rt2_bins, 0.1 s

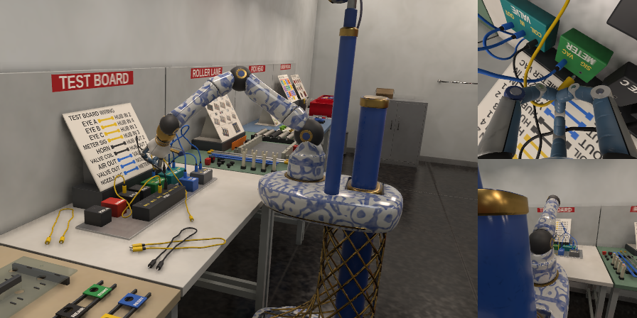R 672 101 141, 53 -43 -73, 25 90 -35, 1, tips 0 -8 133, 6 3 128, -5 8 134. Base. Camera -187 1570 597, 31 -92 -25, -94 -33 5

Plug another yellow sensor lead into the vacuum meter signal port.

0 132 129 121 128 128 128 255 128 128 128 128 128 128 128 128 128 128 128 128
